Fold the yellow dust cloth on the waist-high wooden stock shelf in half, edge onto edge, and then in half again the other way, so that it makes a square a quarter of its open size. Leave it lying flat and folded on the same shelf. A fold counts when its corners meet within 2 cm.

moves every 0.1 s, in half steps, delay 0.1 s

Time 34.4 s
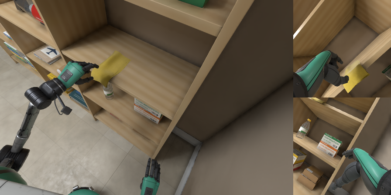C555 R517701276508569572526429566096t515488623i521606624m504606625r487607622l472604602e497671143 L449615360543556571456581462029t515483625i515423626m506457574r490460566l479461559e372666280

L488520476523486480500
L491526481523486480500
L496534489523484480500
L502542498523486480500
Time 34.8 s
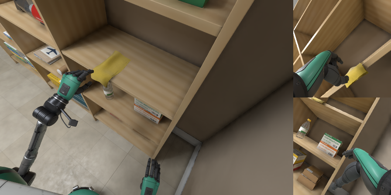C555 R517701276509569572526429566096t515488623i521606624m504606625r487607622l472604602e497671143 L447619355541536584474593473029t515484625i515423626m506457574r490460566l479461559e380678260

L505546507521488482500
L511540516516490485500
L517528525508494490500
L517514529505496495500
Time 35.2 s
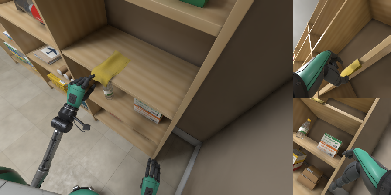C555 R517701276509569572526429566096t515488623i521606624m504606625r487607622l472604602e497671143 L448627358537519591489598484029t515484625i515423626m506457574r490460566l479461559e393683245

L517506529
L515502526
L509500519
L506498511
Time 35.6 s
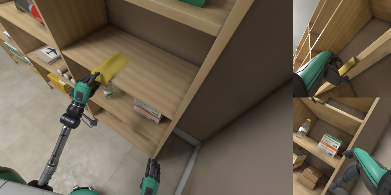C555 R517701276509569572526429566096t515488623i521606624m504606625r487607622l472604602e497671143 L452628364537517591490598485029t515484625i515423626m506457574r490460566l479461559e399683249

hold
L500500500
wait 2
L501500504
L506500511
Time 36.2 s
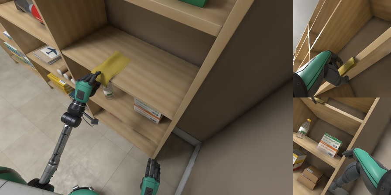C555 R517701276509569572526429566096t515488623i521606624m504606625r487607622l472604602e497671143 L453628364537517591490598485029t515484625i515423626m506457574r490460566l479461559e400683250

L506496513
L503488508
L500486500500500498500
L497486492
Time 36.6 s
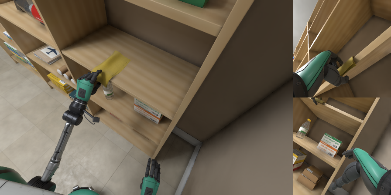C555 R517701276509569572526429566096t515488623i521606624m504606625r487607622l472604602e497672143 L454627367537517591490598485029t515484625i515423626m506457574r490460566l479461559e401683253

L494486489
L494486489
L495486493
L497486494
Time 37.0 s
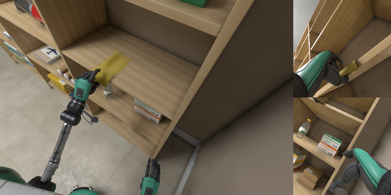C555 R517701276509569572526429566096t515488623i521606624m504606625r487607622l472604602e497671143 L453624365537517591491598485029t515484625i515423626m506457574r490460566l479461559e401683252

L497488496
hold
hold
hold
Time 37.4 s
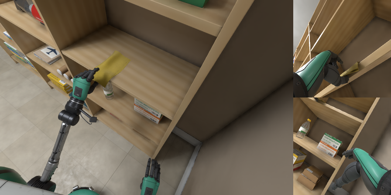C555 R517701276509569572526429566096t515488623i521606624m504606625r487607622l472604602e497671143 L452622364537517591491598485029t515484625i515423626m506457574r490460566l479461559e401683253

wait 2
Lt500499500i500501500
Lt500495500i500506500
hold
Lt500495500i500506500
Lt500495500i500506500
Li500506500
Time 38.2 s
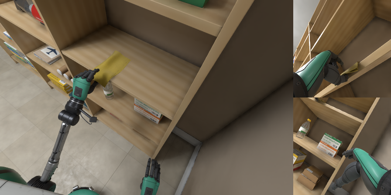C555 R517701276509569572526429566096t515488623i521606624m504606625r487607622l472604602e497671143 L452622364537517591491598485021t515478625i515429626m506457574r490460566l479461559e401683253

Lt500495500i500506500
Lt500495500i500506500
Lt500495500i500506500
Lt500495500i500507500
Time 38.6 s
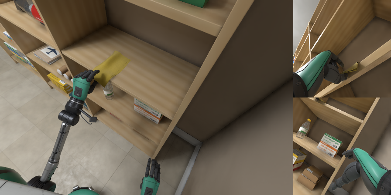C555 R517701276509569572526429566096t515488623i521606624m504606625r487607622l472604602e497671143 L452622364537517591491598485011t515473625i515436626m506457574r490460566l479461559e401683253

Lt500495500i501507500
Lt500495500i501507500
Lt500495500i501507500
Lt500494500i501507499
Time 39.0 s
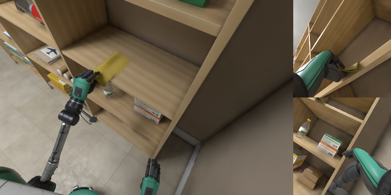C555 R517701276509569572526429566096t515488623i521606624m504606625r487607622l472604602e497671143 L452622364537517591491598485001t515467625i516444626m506457574r490460566l479461559e401683253

Lt500494500i501507499
Lt500494499i501506498
L502500500t500492499
Lt500494498i500505499
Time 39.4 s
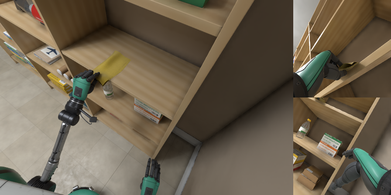C555 R517701276509569572526429566096t515488623i521606624m504606625r487607622l472604602e497671143 L452622364537517591491598485000t515464625i517447626m506457574r490460566l479461559e401683253

L500502498t500490497i501510497m500500498r500500498l500500499
Lt501485495i502515495m500500497r500500497l500500497
L500500500i502514495m500500497
Lm500500497r500500497l501500497
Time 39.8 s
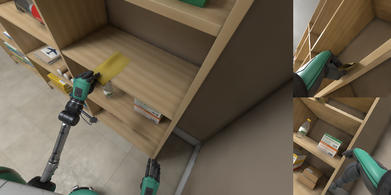C555 R517701276509569572526429566096t515488623i521606624m504606625r487607622l472604602e497671143 L452623364537517591491598485000t515464626i516448626m506457572r490460564l479461557e401683252

L500502500m500500497r500500497
L500502500m500500497l501499498
Lm500500497r500500497l500500498
L500500500m500500497l500500498
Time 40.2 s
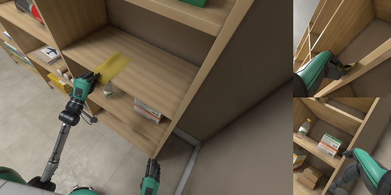C555 R517701276509569572526429566096t515488623i521606624m504606625r487607622l472604602e497671143 L452623364537517591491598485000t515464626i516448626m506456568r490460561l479460554e401683252

Lm500500497r500499497l500500498
L500502500m500500497l500499498
Lr500499498
Lm500499498r499499498l500499499
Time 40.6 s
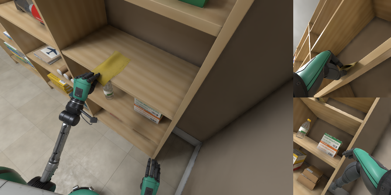C555 R517701276509569572526429566096t515488623i521606624m504606625r487607622l472604602e497671143 L452623364537517591491598485000t515464626i516448626m506456565r490459558l479460552e401683252

Ll500499499
Lm500499499r500499499
Lr500498499
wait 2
L502492502495500505500
L503482504487502508500
L503472504480502512500e486492547
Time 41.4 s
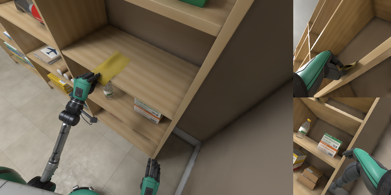C555 R517701276509569572526429566096t515488623i521606624m504606625r487607622l472604602e497672143 L453623364537519591489598484000t515464626i516448626m506455563r490457556l478458551e401683253

L503468506474500515500e479486565
L506466511471500517500
L509468515471500517500
L511470518471500517500
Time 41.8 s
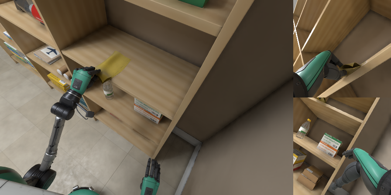C555 R517701276509569572526429566096t515488623i521606624m504606625r487607622l472604602e497672143 L454618366534539586478592467000t515464626i516448626m506455563r490457556l478458551e398680266

L514470520470500515500
L514472522470500515500
L514474524471500517500
L515476528471500517500
